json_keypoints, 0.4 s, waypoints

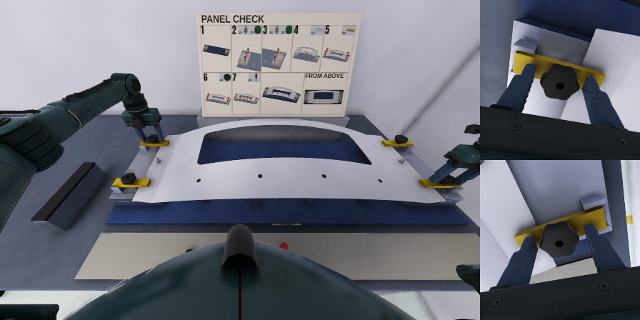R 414 -642 96, -1 -1 -100, -11 -99 1, 58. L 618 347 96, 0 0 -100, 5 -100 0, 58. Base. Head 0 46. Camera 110 0 494, 70 0 -72, 0 -100 0
{"right": {"points": [414.7, -641.5, 216.1, 418.0, -603.2, 95.9, 409.5, -681.0, 96.4]}, "left": {"points": [617.8, 347.8, 216.2, 620.2, 308.4, 96.3, 616.3, 386.4, 96.1]}, "base": [0.0, 0.0, 0.000], "head": [0.000, 0.798]}

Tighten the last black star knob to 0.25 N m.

{"right": {"points": [415.8, -639.4, 216.1, 400.2, -604.2, 95.9, 431.3, -676.0, 96.4]}, "left": {"points": [620.4, 350.7, 216.2, 640.9, 316.3, 96.5, 599.6, 382.6, 95.9]}, "base": [0.2, -0.1, 0.000]}
